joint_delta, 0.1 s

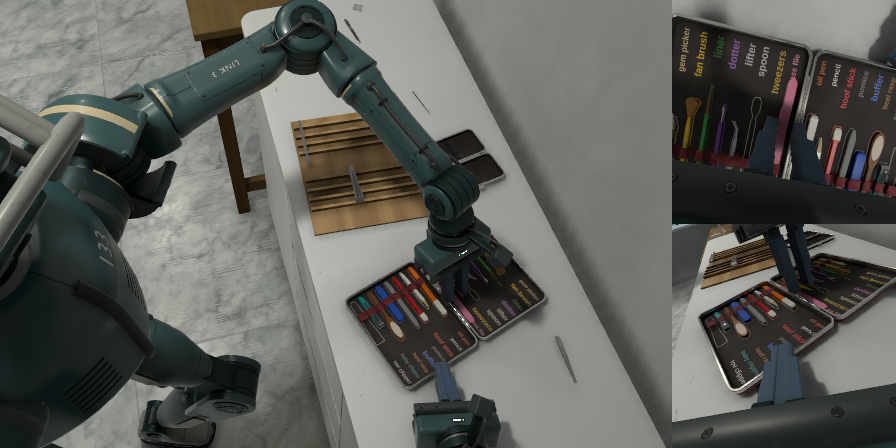R joints 63 7 -71 47 -52 64 -88, 536 99 816, -19 90 -40, 98 21 1, 0. L joints 100 47 -117 89 100 -55 -11, 544 238 820, 19 -21 -96, -75 -66 -1, 16. Torso joints 311. Base. Camera 422 -244 1747, -8 52 -85, 99 16 1

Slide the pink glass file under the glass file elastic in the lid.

R499498497496497501499501 L499463498466513489500484 B500500500
